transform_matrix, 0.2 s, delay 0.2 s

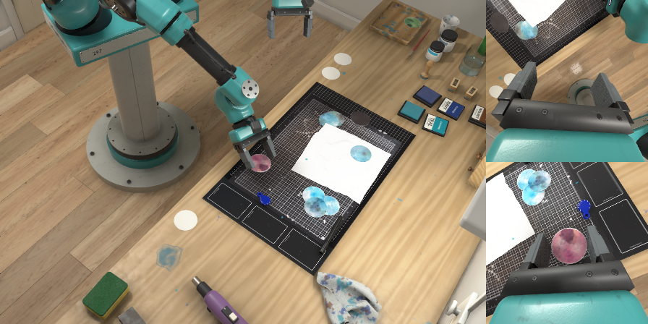R 832 21 74, 78 1 -63, 1 -100 0, 62. L 623 253 269, 43 -24 -87, -42 -91 4, 94. Camera 1461 -536 1175, -47 37 -80, 56 82 5
right matrix: 0.627 0.011 0.779 0.832 0.010 -1.000 0.007 0.021 0.779 0.003 -0.627 0.074; gripper: 0.062
left matrix: 0.798 -0.418 0.434 0.623 -0.344 -0.907 -0.241 0.253 0.495 0.043 -0.868 0.269; gripper: 0.094

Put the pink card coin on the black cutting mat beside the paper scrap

right matrix: 0.628 0.011 0.778 0.850 0.009 -1.000 0.006 0.020 0.778 0.003 -0.628 0.045; gripper: 0.060
